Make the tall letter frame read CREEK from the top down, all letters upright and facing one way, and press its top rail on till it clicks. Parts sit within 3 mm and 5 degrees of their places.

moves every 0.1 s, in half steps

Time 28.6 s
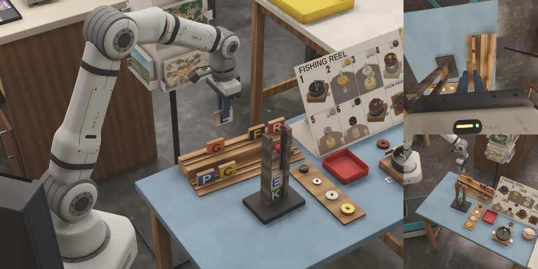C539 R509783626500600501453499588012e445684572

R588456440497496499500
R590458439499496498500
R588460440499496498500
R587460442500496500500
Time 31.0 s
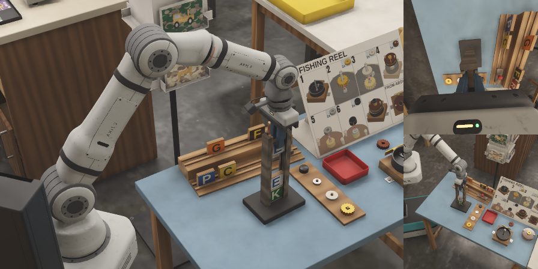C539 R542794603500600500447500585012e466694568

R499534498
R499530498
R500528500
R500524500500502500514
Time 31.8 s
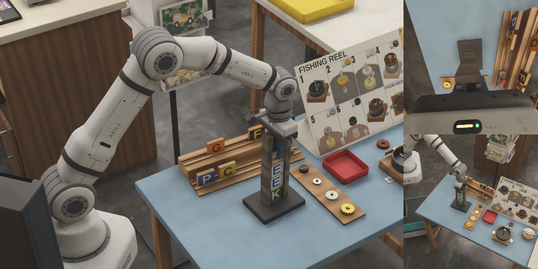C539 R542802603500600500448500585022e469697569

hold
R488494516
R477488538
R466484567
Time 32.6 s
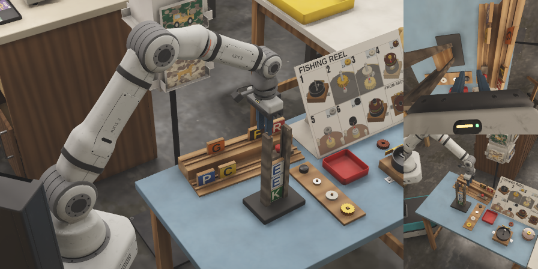C539 R536801630502600501450500587027e466699580

R532536608503508496500
R539542607504508495500
R540542606504506495500
R542542605503506494505
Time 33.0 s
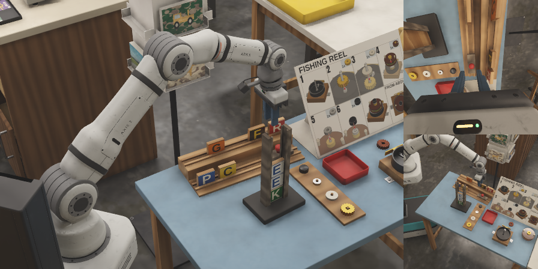C539 R543808651505600502454500589027e473714593

R540542601503506494503
R533550596504506495500
R524554585
R513548561
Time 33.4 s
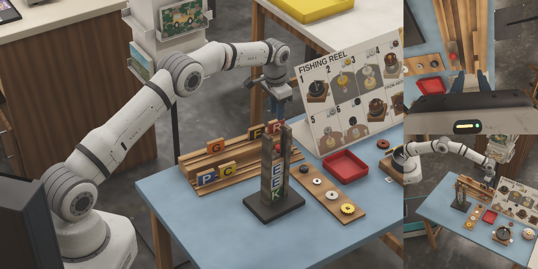C539 R549819670507600503458500591030e479735605

R508534539
R504516516
hold
hold
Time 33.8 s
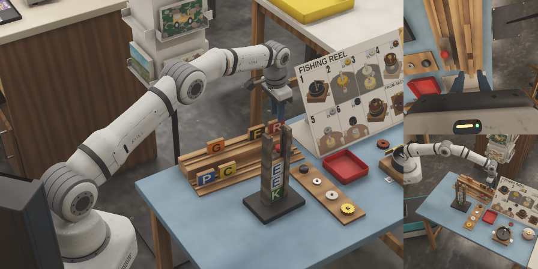C539 R550822673507600504457500591030e480743608

R500498500
hold
R501508502
R500526504499500498500
R500538504
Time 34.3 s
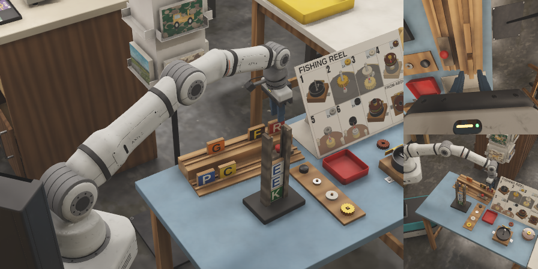C539 R550824673508600504457500591030e480744609

R499540503
R502528499
R501514497
hold
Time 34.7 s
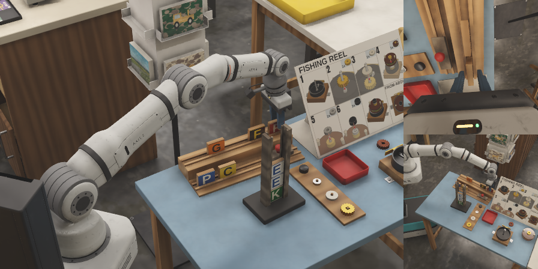C539 R550830674508600503457500591030e481747610

hold
R500498500500500500470
hold
hold
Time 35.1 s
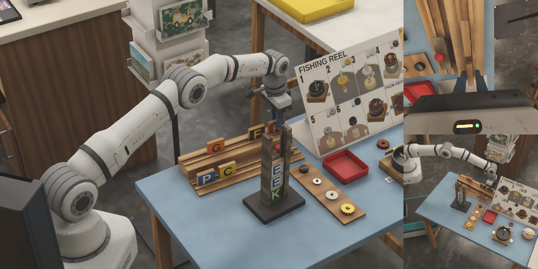C539 R550830674508600503457500591016e481747610

hold
hold
hold
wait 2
R500482500
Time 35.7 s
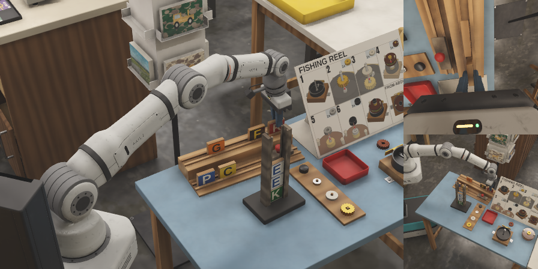C539 R550830674508600503457500591012e481747610

R499460498
R499430489
R498412476500498500500
R496406456
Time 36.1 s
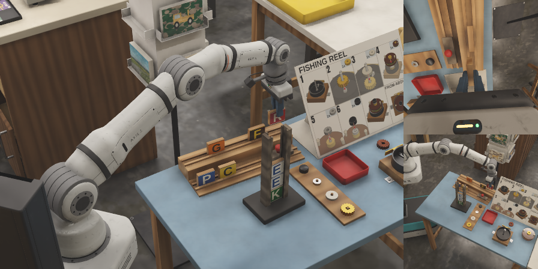C539 R550816671508600504457500590012e480739607

R493412438500496500500
R490424421500496500500
R490432412500496500500
R490436407499496503500
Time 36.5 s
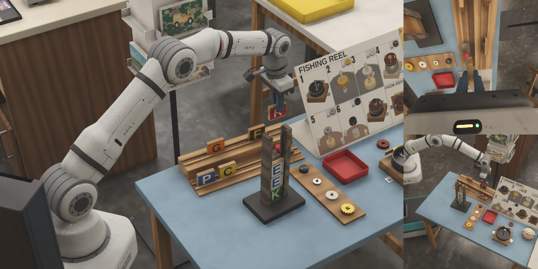C539 R548801655509600504454500589012e475719597

R490436407498496501500
R490438407498496501500
R490438407500496500500
R490438407500496500500
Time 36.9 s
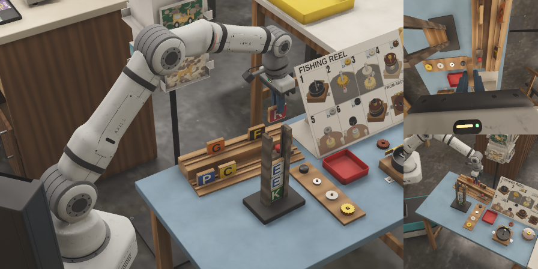C539 R546788636508600505452500588012e469704584

R490438407498496501500
R490438407498496501500
R490438407
R491440409500496500500
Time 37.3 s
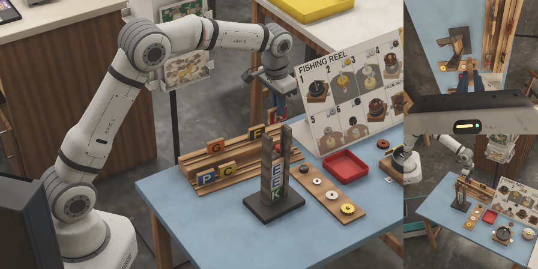C539 R544776617508600505450500586012e462693572

R489444415
R492464431498496501500
R496484452
R500502475
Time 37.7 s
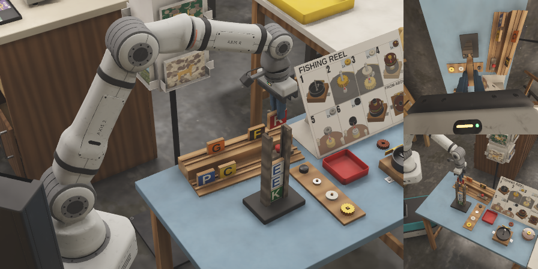C539 R542769604508600505448500585012e457687564

R500508491
R499510498
hold
hold
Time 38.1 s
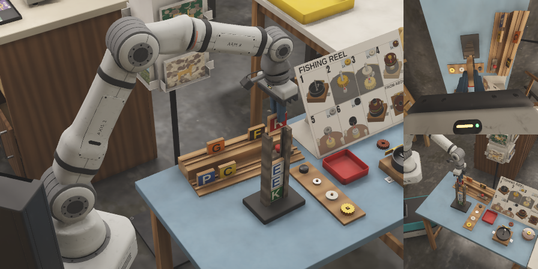C539 R542771604508600504448500585012e457687564

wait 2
R500512500
R500526500
R500540500
R502548499
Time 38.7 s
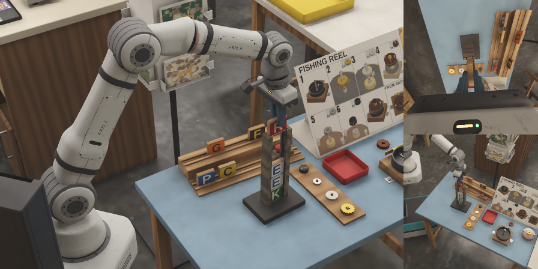C539 R542775604508600504448500585012e458688564

R500562500
R500572500
R498574501
R498564501
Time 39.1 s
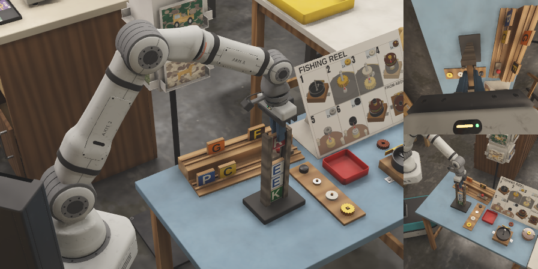C539 R542789604508600504448501585012e462691566

R498550501502500499500
R498538501
R500532500
R498526501501500502514
